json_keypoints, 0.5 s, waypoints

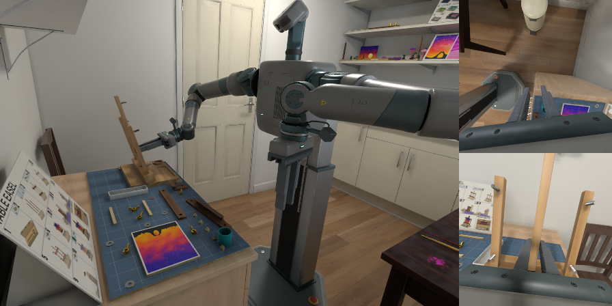R 580 -408 949, 97 0 -26, 0 -100 0, 21. L 394 378 1016, 0 -1 -100, 97 26 0, 30. Base. Camera 827 788 1324, -51 -80 -31, -85 52 5
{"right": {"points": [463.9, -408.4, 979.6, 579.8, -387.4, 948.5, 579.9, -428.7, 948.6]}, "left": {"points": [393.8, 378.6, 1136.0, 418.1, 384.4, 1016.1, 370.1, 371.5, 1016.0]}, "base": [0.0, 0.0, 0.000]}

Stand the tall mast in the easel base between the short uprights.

{"right": {"points": [461.4, -407.3, 973.6, 577.2, -398.1, 941.9, 577.1, -418.4, 942.1]}, "left": {"points": [393.5, 378.7, 1136.1, 417.9, 384.5, 1016.1, 369.9, 371.6, 1016.1]}, "base": [0.1, 0.0, 0.000]}
